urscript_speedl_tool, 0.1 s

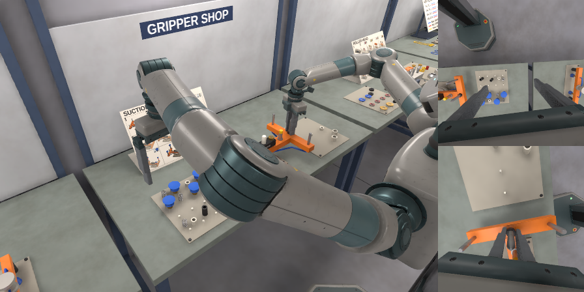R 327 774 1168, 0 100 0, 33 0 -95, 25. L -140 512 604, 0 100 0, -73 0 -69, 128. Base. Camera 887, -1 59 81, 100 2 0

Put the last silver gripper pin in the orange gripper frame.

speedl(in_tool([-0.003, 0.003, 0.002, 0.00, -0.01, -2.00]), a=5) # right
rq_move(175) # right
speedl(in_tool([0.000, 0.000, 0.000, 0.00, 0.00, 0.00]), a=5) # left
rq_move(0) # left
set_base([0.000, 0.000, 0.00])
